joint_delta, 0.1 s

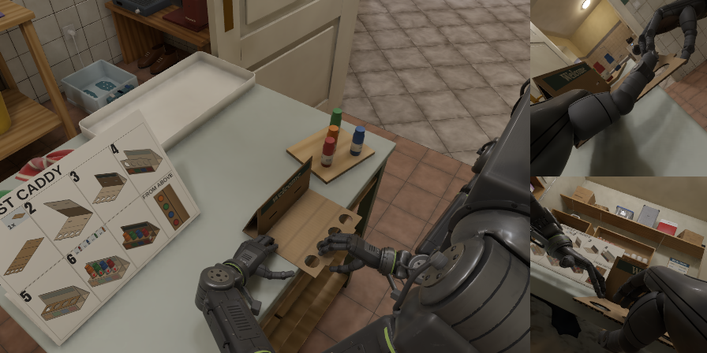R joints 6 33 -86 92 -95 -65 139, 325 -31 6, 69 42 -59, 65 0 76, 39, tips 13 14 104, 18 65 105, 3 66 105, -11 66 102, -23 68 92. L joints 20 27 -42 72 102 -54 -91, 443 62 -9, 4 -42 -91, -9 90 -42, 33, tips 93 -46 46, 18 -90 104, 4 -93 105, -11 -94 101, -28 -77 91. Torso joints 834. Base. Camera 128 490 838, 41 -56 -72, -80 -60 1

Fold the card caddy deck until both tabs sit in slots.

R506498503495503506503501t499500500i500500500m500500500r500500500l500500500 L499493501483502498485501i500498500m500500500r500499500l500499500 B500500500
